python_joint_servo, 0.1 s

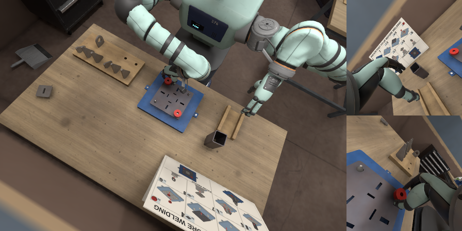R joints 121 26 -89 96 -127 146 -49, 428 -20 62, 0 0 -100, -12 -99 0, 19, tips 14 19 104, 12 63 106, 6 37 59. L joints 102 98 -46 128 130 -114 102, 449 276 242, 0 0 -100, -99 -13 0, 68, tips 13 1 104, 17 -79 105, 3 -80 105. Torso joints 141. Base. Camera 771 111 690, -32 -5 -95, -49 87 12
right.servo_j([2.114, 0.455, -1.557, 1.669, -2.214, 2.540, -0.857])
right.gripper.move(0.019)
right.move_thumb(0.014, 0.019, 0.104)
right.move_index(0.012, 0.063, 0.106)
right.move_middle(0.006, 0.037, 0.059)
left.servo_j([1.782, 1.705, -0.794, 2.228, 2.263, -1.985, 1.778])
left.gripper.move(0.068)
left.move_thumb(0.013, 0.001, 0.104)
left.move_index(0.017, -0.079, 0.105)
left.move_middle(0.003, -0.080, 0.105)
torso.move(0.141)
base.move(0.000, 0.000, 0.000)

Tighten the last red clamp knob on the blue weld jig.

right.servo_j([2.113, 0.456, -1.557, 1.668, -2.215, 2.539, -0.857])
right.gripper.move(0.023)
right.move_thumb(0.009, 0.016, 0.104)
right.move_index(0.017, 0.065, 0.106)
right.move_middle(0.005, 0.037, 0.058)
left.move_index(0.017, -0.080, 0.105)
left.move_middle(0.004, -0.080, 0.105)
base.move(0.000, 0.000, 0.001)
